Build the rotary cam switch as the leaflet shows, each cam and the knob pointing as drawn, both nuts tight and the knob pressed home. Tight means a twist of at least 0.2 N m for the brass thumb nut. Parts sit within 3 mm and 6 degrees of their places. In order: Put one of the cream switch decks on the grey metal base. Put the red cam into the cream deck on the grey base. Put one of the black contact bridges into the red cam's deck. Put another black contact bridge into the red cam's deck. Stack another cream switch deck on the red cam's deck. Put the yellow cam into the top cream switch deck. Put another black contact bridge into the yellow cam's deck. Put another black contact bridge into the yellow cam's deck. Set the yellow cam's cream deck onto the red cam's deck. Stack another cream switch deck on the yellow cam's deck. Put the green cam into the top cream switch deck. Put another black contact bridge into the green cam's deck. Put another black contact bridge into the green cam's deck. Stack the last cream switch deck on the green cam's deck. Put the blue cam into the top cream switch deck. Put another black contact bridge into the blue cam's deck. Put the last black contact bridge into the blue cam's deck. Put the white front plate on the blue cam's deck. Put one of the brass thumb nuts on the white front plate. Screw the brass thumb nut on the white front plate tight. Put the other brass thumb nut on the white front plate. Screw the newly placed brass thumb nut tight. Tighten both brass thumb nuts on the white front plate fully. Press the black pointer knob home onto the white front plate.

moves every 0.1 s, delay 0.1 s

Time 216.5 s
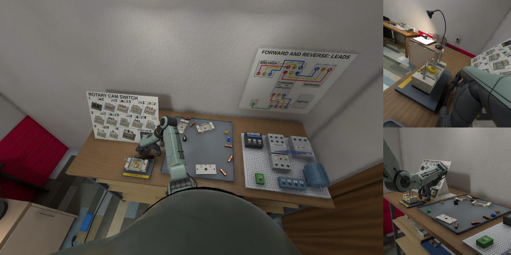C552 R433706359498596473401501511029t522523629i522590630m508552589r487548580e486652292

hold
R500501500
R500504500
R500506500
R500506500500499500500
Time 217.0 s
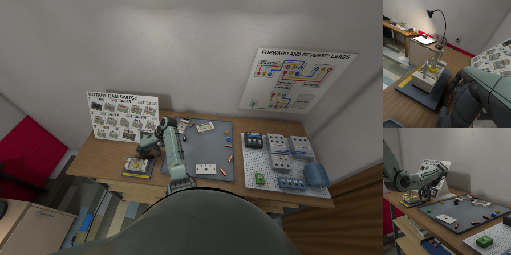C552 R433707359498596473401501511029t522523629i522590630m508552589r487548580e486652292

R500506500
R500505500
R500505500
R501504500
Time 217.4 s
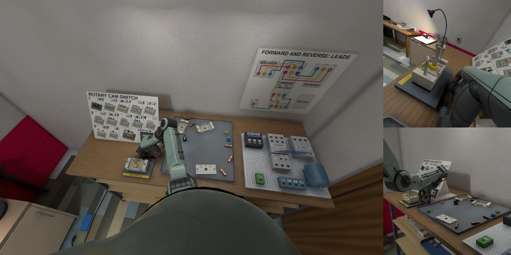C552 R433709359498596473400501510029t522523629i522590630m508552589r487548580e486652292

R500502500
R500501500
hold
Rt500501500i500498500
R500500500t500505500i500495500
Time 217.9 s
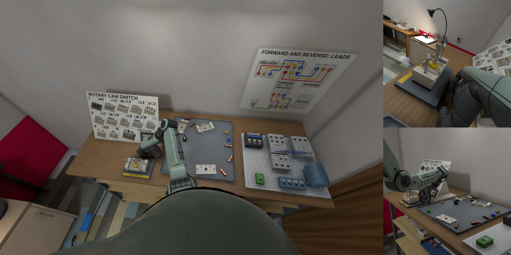C552 R433711359498596473400501510029t522523629i522590630m508552589r487548580e486651292

Rt500504500
Ri500495500
Rt500500499i500499499
Rt500502499i500497499m500500498r500500498
Rt500504499m500500496r500500496
